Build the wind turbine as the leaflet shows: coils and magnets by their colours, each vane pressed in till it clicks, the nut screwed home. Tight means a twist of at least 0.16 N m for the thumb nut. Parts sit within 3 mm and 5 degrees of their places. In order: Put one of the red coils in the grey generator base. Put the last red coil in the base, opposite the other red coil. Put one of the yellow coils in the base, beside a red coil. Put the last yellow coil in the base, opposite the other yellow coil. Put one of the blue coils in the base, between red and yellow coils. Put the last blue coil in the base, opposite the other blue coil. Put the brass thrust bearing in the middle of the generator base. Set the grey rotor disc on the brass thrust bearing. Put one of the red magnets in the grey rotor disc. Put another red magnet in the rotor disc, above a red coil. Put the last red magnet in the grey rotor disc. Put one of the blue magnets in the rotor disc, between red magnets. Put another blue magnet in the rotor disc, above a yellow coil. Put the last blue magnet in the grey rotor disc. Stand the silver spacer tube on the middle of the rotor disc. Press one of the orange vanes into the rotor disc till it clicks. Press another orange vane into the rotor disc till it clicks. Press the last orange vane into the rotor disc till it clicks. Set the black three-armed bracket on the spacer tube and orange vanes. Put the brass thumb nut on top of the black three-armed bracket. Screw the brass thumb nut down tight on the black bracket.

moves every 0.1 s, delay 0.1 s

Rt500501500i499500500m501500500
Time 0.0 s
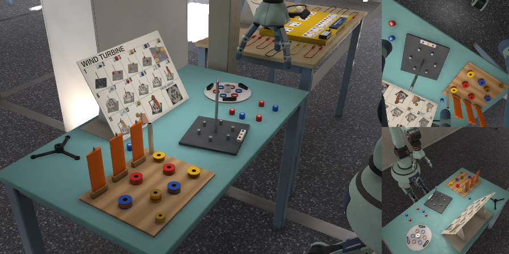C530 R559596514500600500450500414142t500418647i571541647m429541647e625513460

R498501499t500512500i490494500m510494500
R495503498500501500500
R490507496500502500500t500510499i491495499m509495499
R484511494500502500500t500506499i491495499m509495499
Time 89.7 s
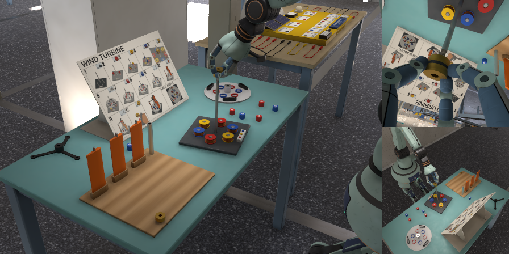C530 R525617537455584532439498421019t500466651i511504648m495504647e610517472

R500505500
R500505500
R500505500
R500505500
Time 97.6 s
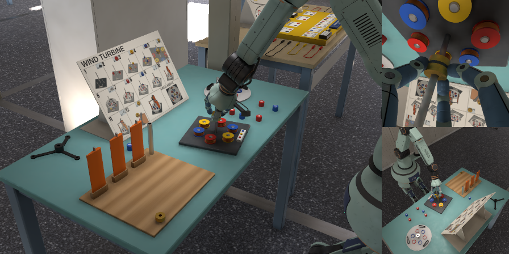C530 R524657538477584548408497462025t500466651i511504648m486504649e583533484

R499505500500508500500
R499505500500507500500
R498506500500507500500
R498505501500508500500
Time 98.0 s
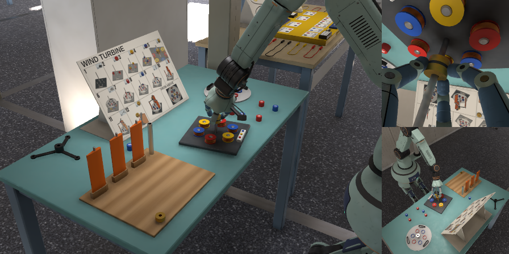C530 R523659538482585550404497472025t500466651i511504648m486504649e580535484

R499505500501508500500
R499505500501507500500
R498505501500508500500
R499505500500508500500
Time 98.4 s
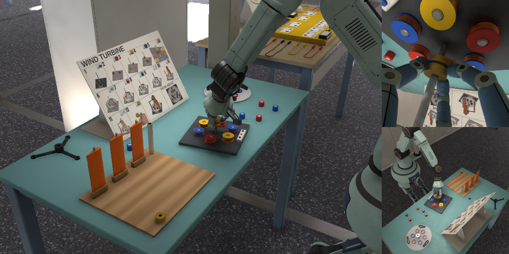C530 R523661538489584553401497484025t500466651i511504647m486504649e577538484

R499505500500507500500
R499505500500508500500
R499504501500508500500
R499504501500508500500
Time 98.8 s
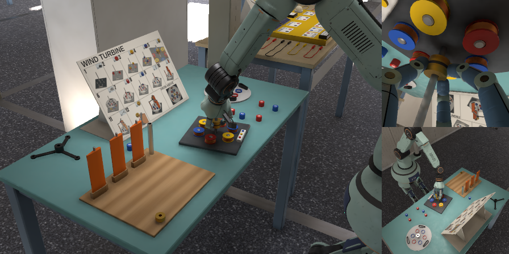C530 R523664539495584554400497496025t500466651i511504647m486504649e574540485

R499504500500508500500
R499505500500507500500
R499504500500506500500
R499502500500505500500
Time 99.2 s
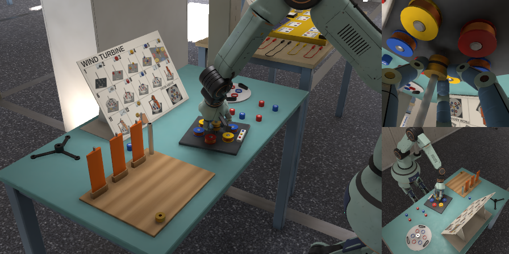C530 R523666539501584554400497507025t500466651i511504647m485505649e571543485

R500501500500503500500
R500501500
hold
hold
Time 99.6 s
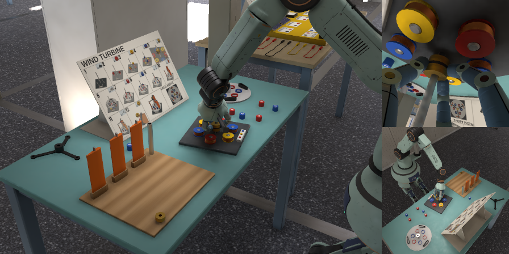C530 R523666539503584554401497511025t500466651i511504647m485505649e570544485

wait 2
Rt500490499i502501500m498507500
Rt500492498i504502500m500510499
Rt500493498i505503500m500510499
Rt500490498i503502500m498502499
Rt500497498i500502499m499496498
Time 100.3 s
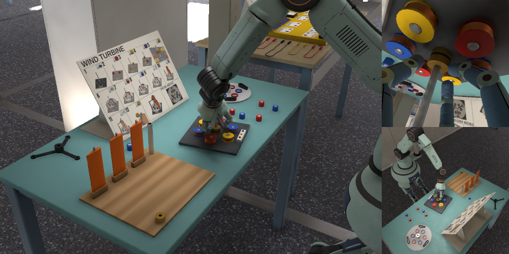C530 R523666539503584554401497511035t500458650i514505647m486513648e570544485

Rt500502498i498501499
Rt500506499
Rm500499500
Rt500503499m500499500
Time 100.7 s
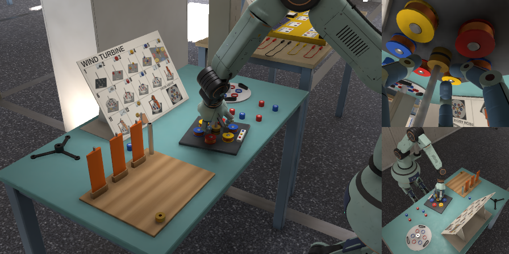C530 R523666539503584554401497511035t500457647i514507647m485510647e570544485

hold
hold
R499498497i500501500
R499495494
R498490488
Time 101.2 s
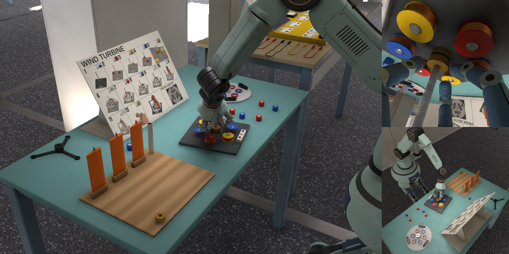C530 R523666538503584554401497511033t500460646i514508646m485509647e570544485

R498486482
R499482476
R502480472
R511481472
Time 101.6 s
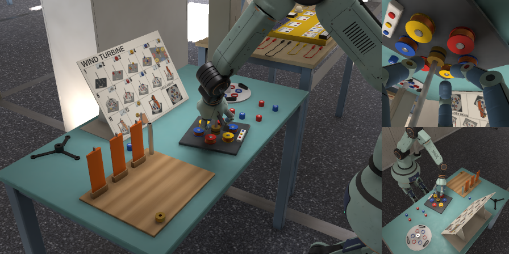C530 R522659530503584554401496511033t500460646i514508647m485509647e572540480

R522483474500500501500
R530485480501496503500
R535488488501492506500
R536490501500494508500
